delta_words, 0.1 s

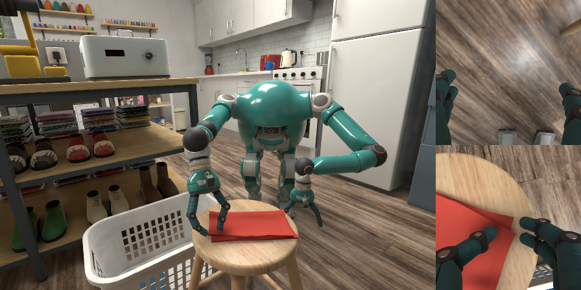R -33 367 493, 15 89 -42, -92 -3 -38, 28, tips 0 -23 145, 12 22 147, -12 22 147. L 313 566 783, 0 100 0, -98 0 21, 126, tips 0 75 145, 12 -74 147, -12 -74 147. Camera 847, -1 28 96, 100 4 0

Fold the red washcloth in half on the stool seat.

R left 1 near 1 tipaway 0 open 1t500500500i500499500m500500500 L right 0
